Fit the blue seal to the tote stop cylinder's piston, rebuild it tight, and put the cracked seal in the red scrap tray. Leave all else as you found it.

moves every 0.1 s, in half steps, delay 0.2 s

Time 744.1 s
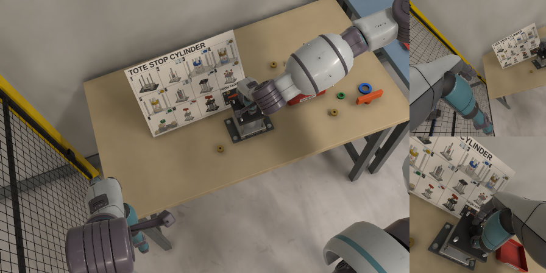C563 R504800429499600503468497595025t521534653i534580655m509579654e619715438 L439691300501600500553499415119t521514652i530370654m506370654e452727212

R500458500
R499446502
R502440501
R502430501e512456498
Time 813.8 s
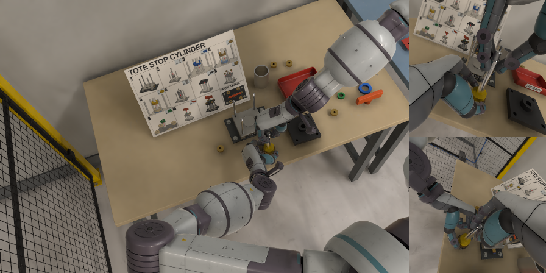C563 R522804398501600499402501520000t516549651i536569655m508560651e638698440 L520830398551566555574499432022t521472653i523416655m509444579e441731291

R497502501503602499500e412536493 L500498500500498500500
R501506498503604499500e399538487 L499500497500498500500
R497502501505604498500e389530479 L500494500500494500500
R500506500504604495500e383520470 L501500498497492501500
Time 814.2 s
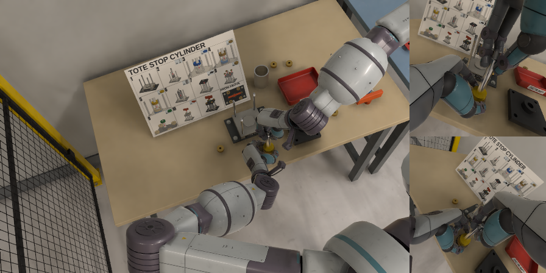C563 R521804399499600498439501580000t517549651i536570655m508560651e624706439 L520830398549566556576499435022t521472653i522415655m509444579e442731291

R500502500504604495500e392520467 L500496500499492502500
R500502500502604494500 L501498498
R501502498502604496500e428546476
R500502500502578496500e446518479
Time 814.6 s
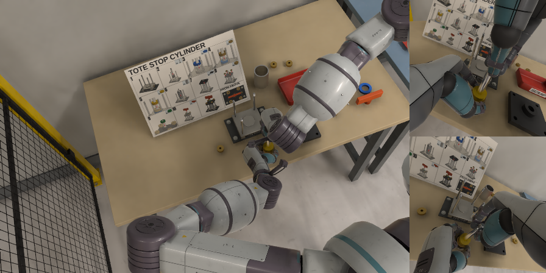C563 R521804399498600499521501598000t517549652i536570655m508560651e604713434 L520829398546567559579499439022t521472653i522415655m509444579e442731293

R500502500501536494500 L500496500
L500492500
L502490501
L502486501
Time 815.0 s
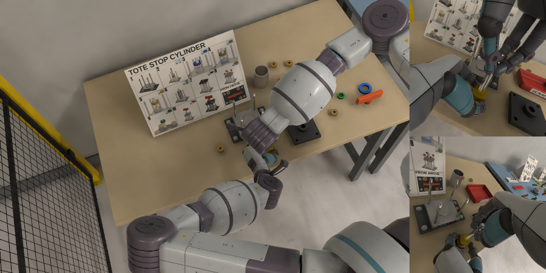C563 R521804399500600500554500584000t517549651i536570655m508560651e597716431 L520829398546567559579499439022t521472653i523415655m509444579e442731293

L500484500
R500502500500500500500 L500488500
Lt504478495
hold
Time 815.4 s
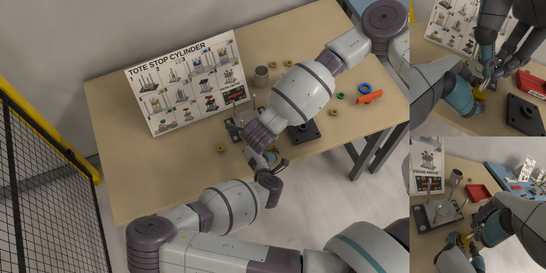C563 R521804399500600500554500584000t517549651i536570655m508560651e597716431 L520826398546567559579499439022t521472653i523415655m509444579e442729292

hold
hold
hold
L499498502
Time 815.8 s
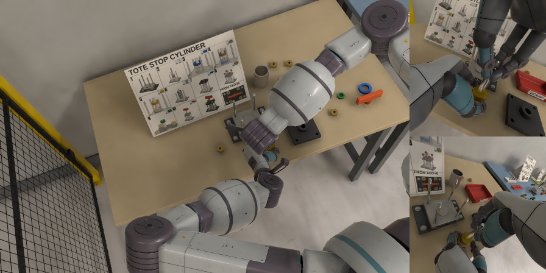C563 R521804399499600501554500584000t517549651i536570655m508560651e597716431 L520826398546567559579499439022t522472653i523415655m509444579e442729292

hold
L500498500t501477494
hold
hold
Rt506519493m500495498
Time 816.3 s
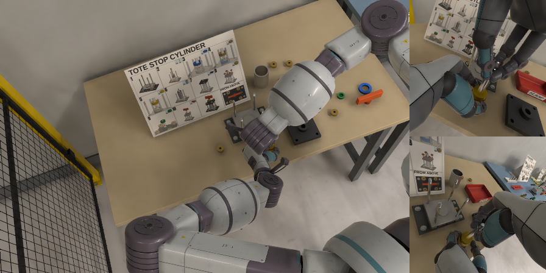C563 R521804399499600501554500584000t517549651i536570655m508560651e597716431 L520825398546567559579499439022t522472653i523415655m509444579e442729292

R502500501t506515495i496490496m500498499 L497498501500508500500
R502498501t505500499i497501499m501510502 L497498503498516499500e498478490
Rt504485501i499512500m501515501 L497496503498518499500
R503500497t503480502i500513500m501522503 L497496503500518500500
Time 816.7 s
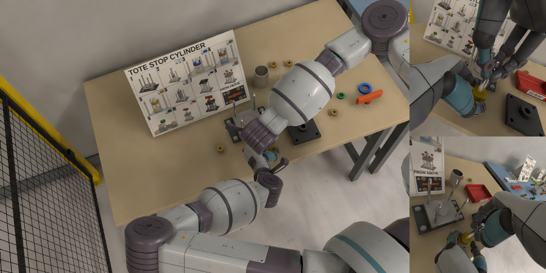C563 R521804399499600500554500584000t518549651i536573655m508561651e597716431 L520825398549567556576499435022t521472653i523415655m509444579e441727291

R517500490t501482502i500511499m500525503 L498492504500520500500
R530502480t500492501i498506498m500522503e504478500 L498484504498520499500
R539502475i497503498m500516501e500458496 L498470504500520500500
R539500475500498500500i498500500m500500501e506468501 L498456504501520498500
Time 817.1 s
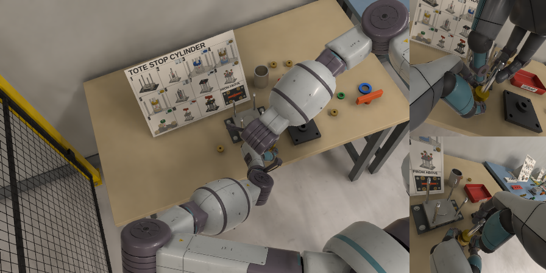C563 R523804397500600500554500584035t522531653i536587655m509585654e598714431 L520824398556567549567498426022t521472653i523415655m509444579e441722288

R535506484505492509500i499498501m500494500e520488509 L497452501499520497500
R529510497510484517500m500493500 L498448504498520499500e498460475
R528514505512480523500i500498500 L499442506500520500500e498470469
R528516505511480524500 L499436506500518500500e500470470
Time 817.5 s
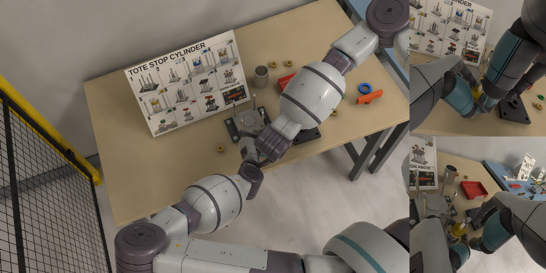C563 R531805393493600504548500588037t521529653i533587655m509588655e602709432 L520814399563567539554498416022t521472653i523415655m509444579e440714283

R527514503511480524500 L498432506e500460474
R528514501510480524500e556528522 L501432503498504499500e504460480
R529516504509480525500e571552526 L501434503e504454484
R530516506508480527500e579558523 L499438502e503452484
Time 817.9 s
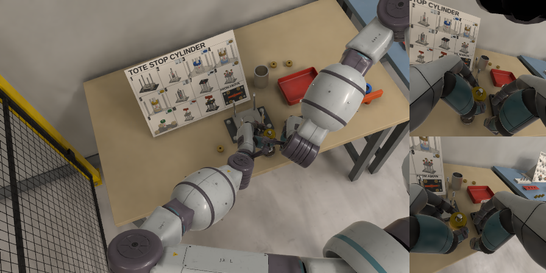C563 R536808395476597509536500593036t521529653i533586654m509587655e612711436 L520801400566567534547498412022t521472653i523415655m509444579e440707277

R529516508508480527500e589560521 L484452496e504466471
R528516505506480527500e597564517 L465470490e501478461
R526518505505480528500e606566512 L451486483e501484457
R526516505504482526500e606560506 L441494479e502486455
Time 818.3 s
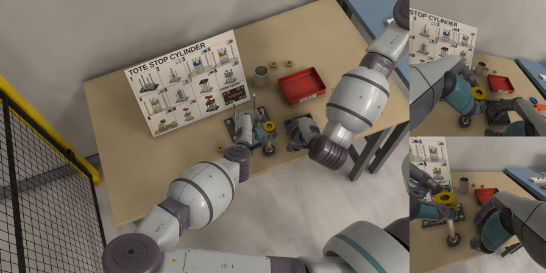C563 R541811396457590509521500598036t521529653i533586654m509587655e630723441 L518790399566567533547497412022t521472653i523415655m509444579e441699271

R518510503504490517500e570536504 L441496481e504486454
R508504501501496507500e529516499 L441498481e505486458
L439498480e505486463
L443498480e505486467
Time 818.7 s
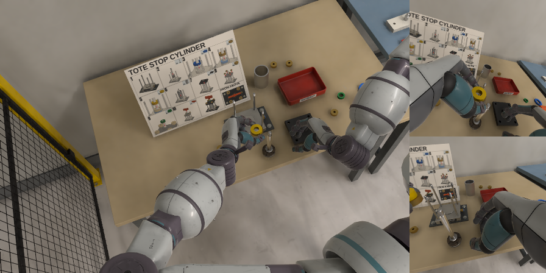C563 R545813396444582506511500599036t521529653i533586654m509587655e645731442 L505788394567567533547497412022t521472653i523415655m509444579e441697261

L466500488500500500500e504490484
hold
R501500503 L502500501
hold
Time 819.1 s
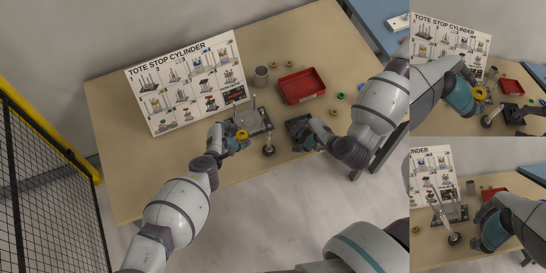C563 R545813396444582506511500599036t521529653i533586654m509587655e645732442 L496788391567566533547497412022t521472653i523415655m509444579e442695256

hold
Rt500496501i500506502m500495497
Rt500483502i497521503m498480483
Rt500468501i493533501m498472464
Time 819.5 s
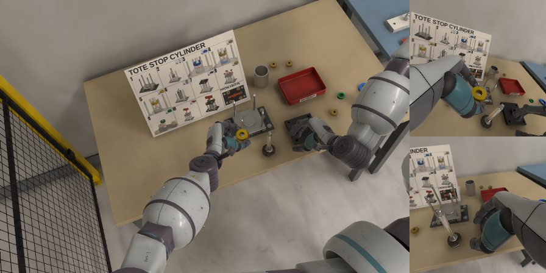C563 R545813397444582506511500599036t521529653i533586654m509586654e645731442 L497788392567567533547497412022t521472653i523415655m509444579e442695257

Rt500467498i489533496m500478453
Rt500474496i492521495m501490460
Ri495510497m501497482
Rm501498492
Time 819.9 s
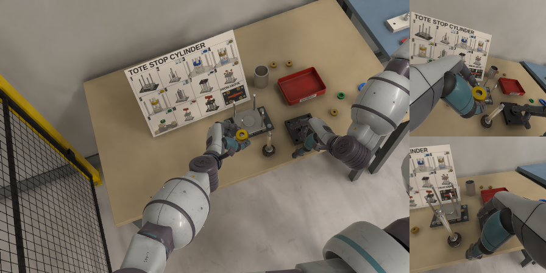C563 R545813397444582506511500599078t521493653i523626654m508556603e645731442 L497788392567567533547497412022t521472653i523415655m509444579e442695257

Rm500499495
Rm500500496
Rm500500498
hold
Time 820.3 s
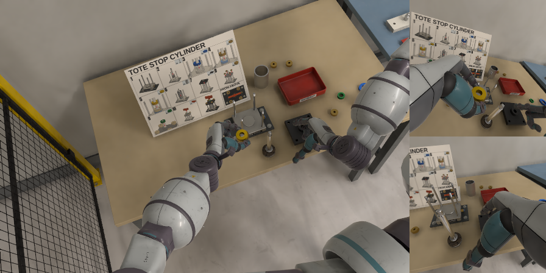C563 R545813397444582506511500599085t521486652i522630653m508554593e645731442 L497788392567567533547497412022t521472653i523415655m509444579e442695257

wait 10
R464496504t500507502i500492502e493538495
R427498508t500510502i500488502e485578489
R411522510t500513501i500487501e477608482
R413548511501500503500t500512500i500489500e477622473
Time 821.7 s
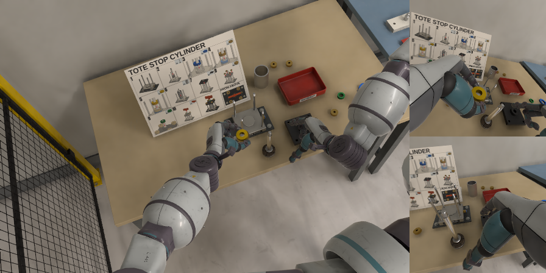C563 R535813398444583506511500599072t521494654i522619655m508554593e643739441 L497788391567567533547497412022t521472653i523415655m509444579e442695257

R433568509t500509500i500490500e491624466
R461570505t500509500i500490500e498594469
R484546502t500509499i500490493e501550483
R496518500t500509495i501490489
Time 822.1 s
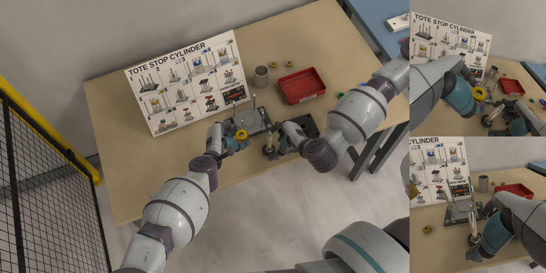C563 R523826399444583506511500599052t521507654i522605654m508554593e640762435 L497788392567567533547497412022t521472653i523415655m509444579e442695257

Rt501510488i500496493
Rt500503494i500499495
Rt500500499i500500498
Rt500501498i500500499
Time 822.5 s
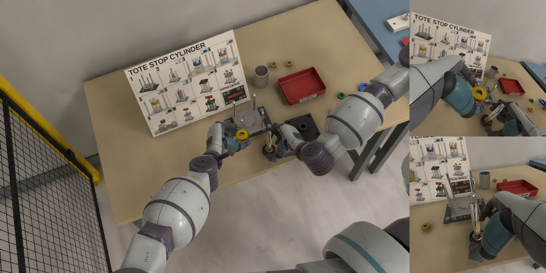C563 R522827399443582506511500599038t522517645i522598644m508554593e640764434 L497788392567567533547497412022t521472653i523415655m509444579e442695257

Rt500502496i500500499
R501500498t501501497
Rt500500498
hold
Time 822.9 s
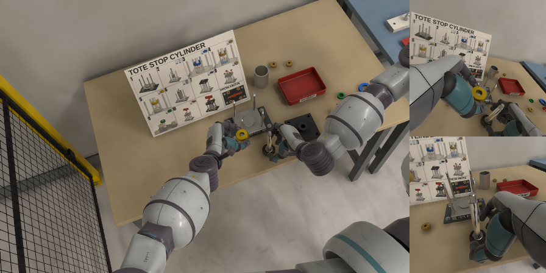C563 R523827399443582506511500599037t522518643i523597643m508554593e640764434 L497788392567567533547497412022t521472653i523415655m509444579e442695257

Rt500500499
hold
R500510500
R501526498
R499532497e511536485
R499528497e516542483
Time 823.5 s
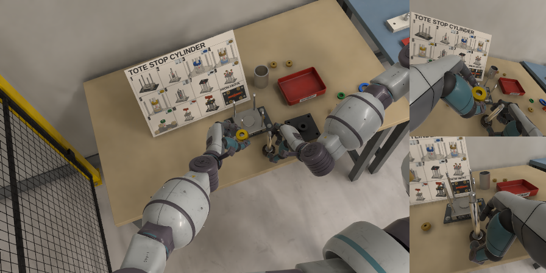C563 R522829399443582506511500599036t522519641i523598643m508554593e640766433 L497788392567567533547497412022t521472653i523415655m509444579e442695257

R501520498e514530488
R502508501
hold
R500500500
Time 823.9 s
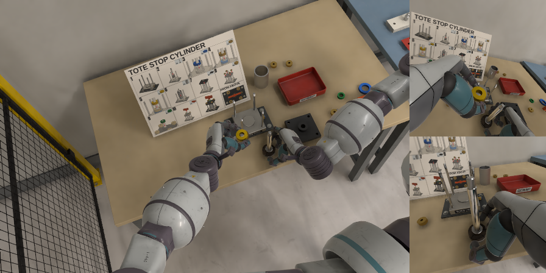C563 R522834399443582506511500599036t522519641i523598643m508554593e642772431 L497788392567567533547497412022t521472653i523415655m509444579e442695257

hold
R500502500t501504494i501496494
R498506499t502505492i502495492
R497510501t502505493i502495494
R497512501t501504497i501495498
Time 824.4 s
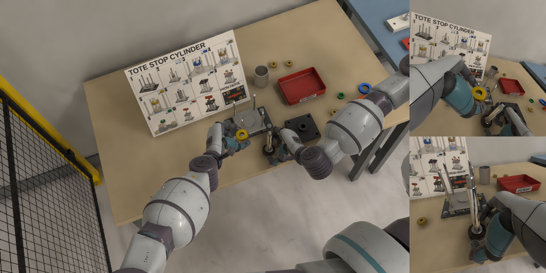C563 R522835399443582506511500599030t524523635i524593636m508554593e642773431 L497788392567567533547497412022t521472653i523415655m509444579e442695257

R498508499t500503499i500496500
R498504499i500495500
Rt500498502i500499500
Rt500500501i500498499m500500499
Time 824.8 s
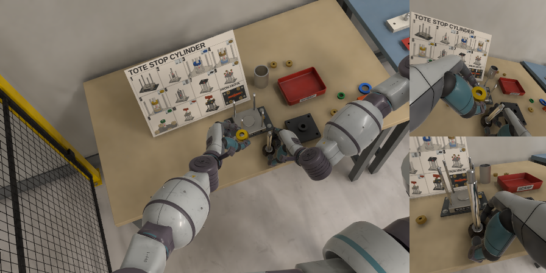C563 R522836399443582506511500599025t524526633i525589635m508554593e642773430 L497788392567567533547497412022t521472653i523415655m509444579e442695257

Rt500503501i501496499m500499496
Rt500505499i501495498 Lt503478495i504523493
R500498500m500500496
R500494500t500506497i500494499m500500496
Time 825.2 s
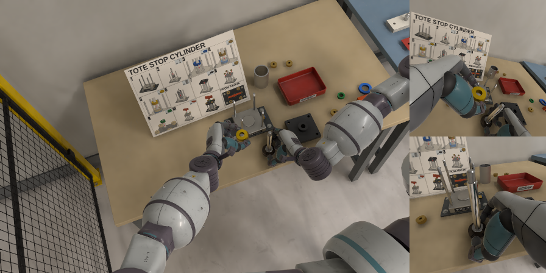C563 R522836399443582506511500599024t524526635i525588635m508554590e642774430 L497788392567567533547497412022t521472653i523415655m509444579e442695257

R500488500m500500496
R500480500i501494499m501500496
R500476500i501493498m501500496e497484507
R500474500
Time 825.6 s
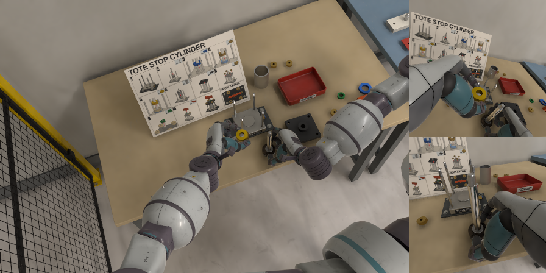C563 R522834399443582506511500599023t524527634i525588636m509554585e642773430 L497788392567567533547497412022t522472653i523416655m509444579e442695257

R497462501m500500496
R499440502e497472512
R500422500e496462516
R500418500m500502499e494462515
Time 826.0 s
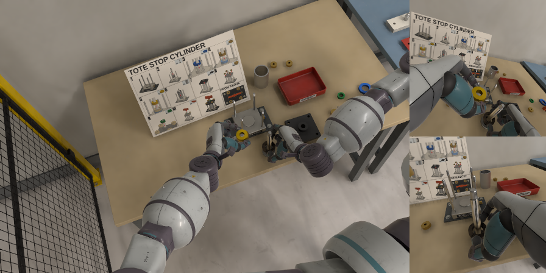C563 R522825399443582506511500599024t524527634i525588636m509554580e642768432 L497788392567567533547497412022t522472653i523416655m509444579e442695257

R498418499498500499500e494462515
R497420501e492462514
R497420501e490460513
R500420500e490460513
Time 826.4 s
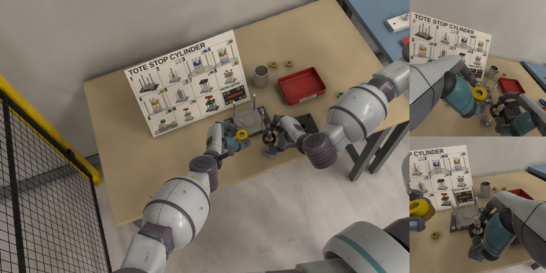C563 R522807399443582506511501599024t524527634i525588636m509556579e640760435 L497788392567567533547497412022t522472653i523416655m509444579e442695257

R500436500e492468509
R500470500
hold
hold
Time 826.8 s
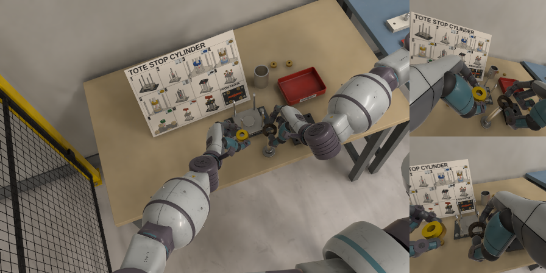C563 R522795399443582506511501599024t524527634i525588636m509556579e639754437 L497788391567567533547497412022t522472653i523416655m509444579e442695257

hold
R525496533500496500500
R551492565500492500500e609470509
R569498584500490500500e637462504
R572508587499488502500e644466494
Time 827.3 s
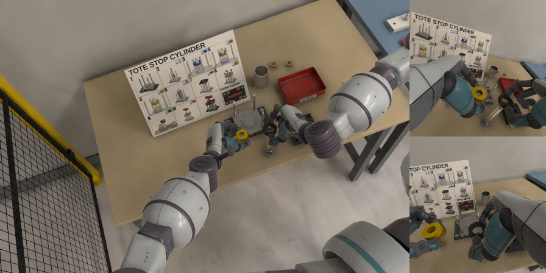C563 R524794404443582505509500600024t524527634i525588636m509556579e650751439 L496788391567567533547497412022t522472653i523416655m509444579e442695256

R569516588499488502500e643472485
R567518587500488500500e634474477
R567518587500488500500e626474469
R570522586499490502500e617476465
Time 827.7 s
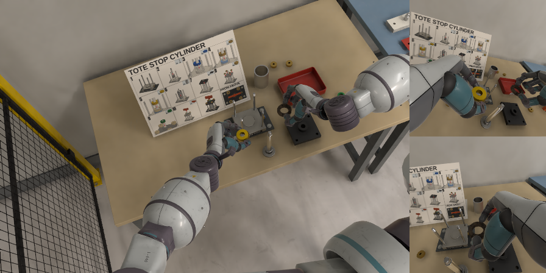C563 R539796422443582500501500600024t524527633i525588636m509556579e679745436 L497788392567567533547497412022t522472653i523416655m509444579e442695256

R570524586501490503500e605476462
R568526585501488503500e593476461
R565526588500488500500
R565530588500490500500
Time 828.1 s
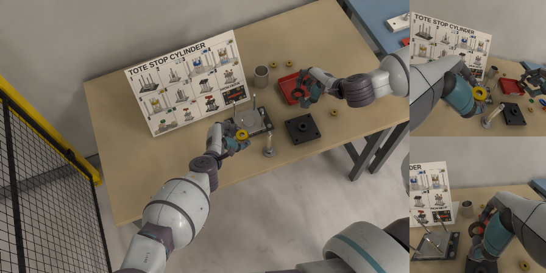C563 R553801440443582496492500600024t524527633i525588636m509556579e701739429 L497788392567567533547497412022t522472653i523416655m509444579e442695256

R564534586500490500500
R566538585499490502500e549486471
R567540583499490502500e541484476
R566542580502490501500e529486482
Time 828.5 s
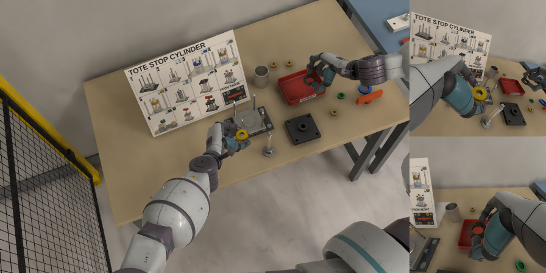C563 R568809461444582490483501599024t524527633i525588636m509556579e713736422 L497788391567567533547497412022t522472653i523416655m509444579e442695256

R562548579502490501500
R560550578500490500500
R555554569500490500500
R546552561500492500500
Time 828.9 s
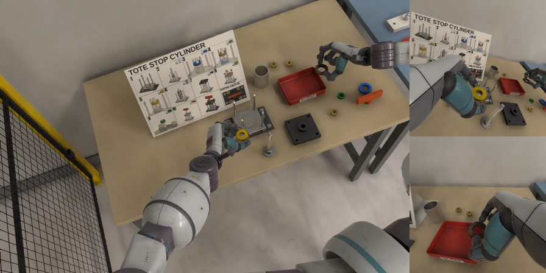C563 R580818476444582486476500597024t524527633i525588636m509556579e718734420 L497788391567567533547497412022t522472653i523416655m509444579e442695257

R533550545500494500500
R522542531502496501500
R514536519502496501500e485500511
R509530510
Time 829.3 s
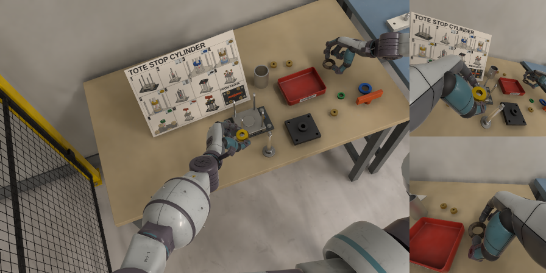C563 R589830488445582482470500595024t524527633i525588636m509556579e715735421 L497788392567567533547497412022t522472653i523416655m509444579e442695257

R504522506501498498500
R504522502t500504499m500500499
R500520500t500502499i501495498m499500500
R501522498i501496499m500499502
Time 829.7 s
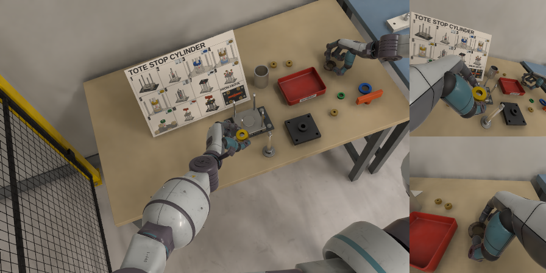C563 R590835489446582482468500595024t524527634i525588636m509556579e713735423 L497788392567567533547497412022t522472653i523416655m509444579e442695257

Rm500499503
R500504500m500499503
Ri500495499
Rm500500501
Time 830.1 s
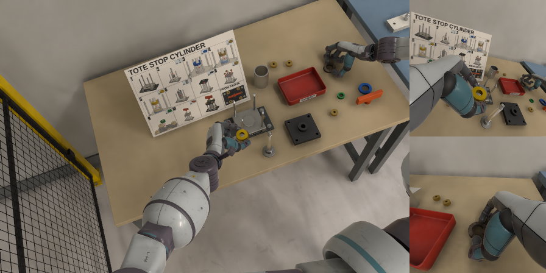C563 R590838489446582482468500595024t524527634i525588635m509555582e712737423 L497788392567567533547497412022t522472653i523416655m509444579e442695257

Rt500502499i500496499
R502500501t500501500i500499500
Rt500499500i501500500
Ri500501500
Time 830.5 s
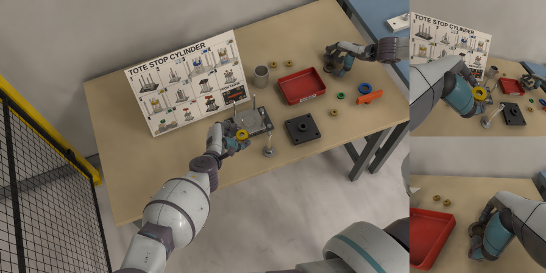C563 R590838489446582482468500595024t524527634i525588636m509555582e713737423 L497788391567567533547497412022t522472653i523416655m509444579e442695257

R500498500t500499500i500501500
R502494501t500498500i500502500
R503492499t500497501i500504500
R503492499t497494506i498507505m500499504
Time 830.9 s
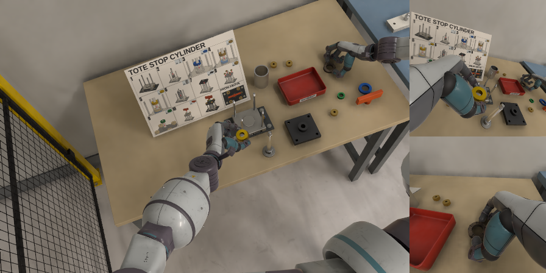C563 R590837489446582482468500595026t524526634i525589636m509555582e713736423 L497788392567567533547497412022t522472653i523416655m509444579e442695257

R503490499t496492512i498506509m500499507
R503476499t498495509i498503508m500500507
R506460496t498499503i498503505m500501505
R524452480t499501500m500501504
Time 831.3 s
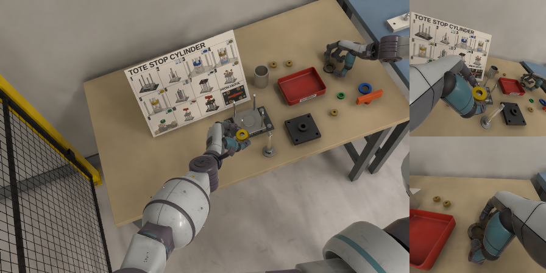C563 R591835489446582482468500595037t521518643i523597643m509554588e714735422 L497788392567567533547497412022t522472653i523416655m509444579e442695257

R544458458t499500500
R564474442t502499501e568478448
R571492435
R564516440497498501500t501499500
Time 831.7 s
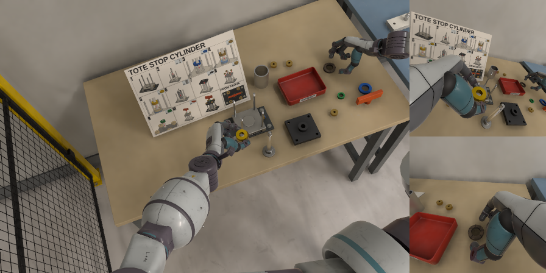C563 R597826483446582482468500595038t520518645i522599646m509555593e725730415 L497788392567567533547497412022t522472653i523416655m509444579e442695257

R551536452
R529528473 Lt504477494i503522493
R508512491
hold
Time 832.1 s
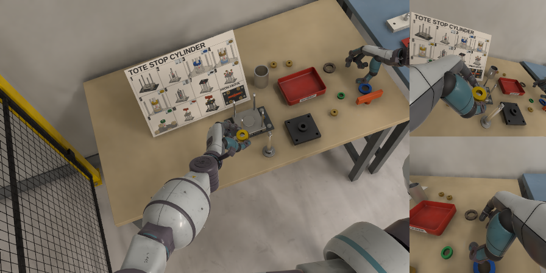C563 R611830472446582481468500595040t522517645i522599646m509555593e734730406 L497788391567567533547497412022t522472653i523416655m509444579e442695257

R498500499500500500500
hold
Lt501477495
Rt501502497i501498497
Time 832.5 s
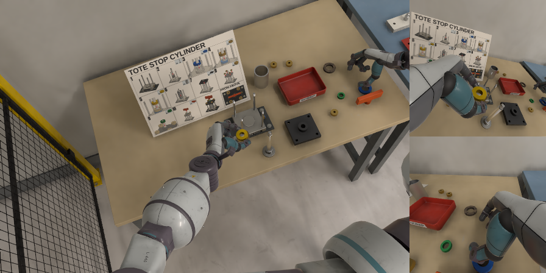C563 R611830472446582481468500595040t522517645i522599646m509555593e734730406 L497788392567567533547497412022t524472653i523416654m509444579e442695257

R501500498500494500500t500503500i500497500
R501498498500490500500t500501498i500499498
R502494501500488500500
R503496499498488499500e492484509
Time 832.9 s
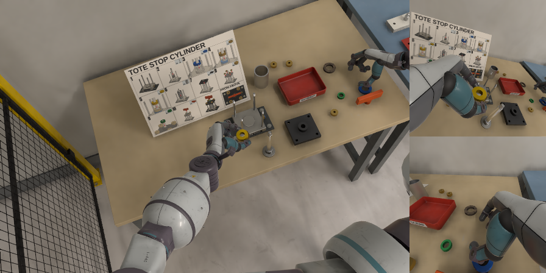C563 R611830471446582479464500593036t522519644i522597645m509555593e734729407 L497788392567567533547497412022t523473653i523416654m509444579e442695257

R501494498500488500500
R502496496500488500500e492484509
R504494500500486500500
R504494500500484500500
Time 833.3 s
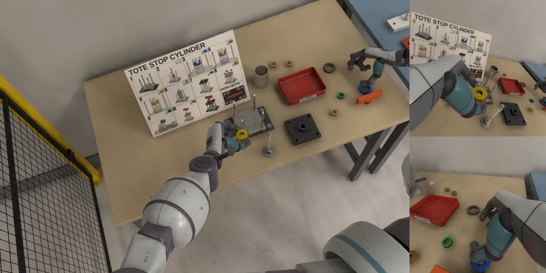C563 R612829471449582475456500590037t522519642i523597643m509555593e732725409 L497788392567567533547497412022t523473653i523416654m509444579e442695257

R507498494500482500500 Lt500476494
R505496493500482500500
R508496492500476500500
R508494491500468500500
